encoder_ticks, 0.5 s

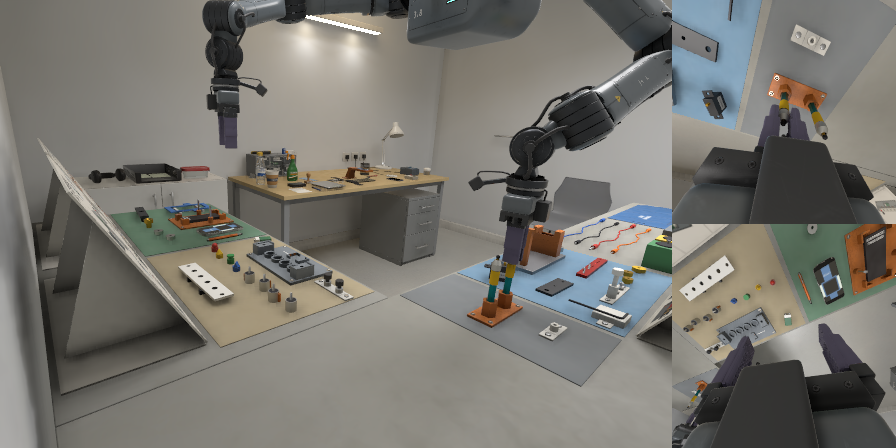R joints 83 19 -108 64 -69 3 137, 577 -161 286, 0 0 -100, 0 -100 0, 94. L joints -49 27 14 114 -52 -54 173, 120 369 116, -1 0 -100, 90 44 0, 16. Torso joints 729. Base. Camera 719 844 360, -40 -87 -28, -91 40 4
2994,2261,824,2776,1258,2078,3604,94,1491,2350,2202,3345,1458,1434,4020,16,729,0,0,2048

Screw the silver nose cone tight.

2994,2261,824,2775,1259,2078,3603,94,1478,2472,2117,3351,1522,1482,3546,0,730,0,0,2048
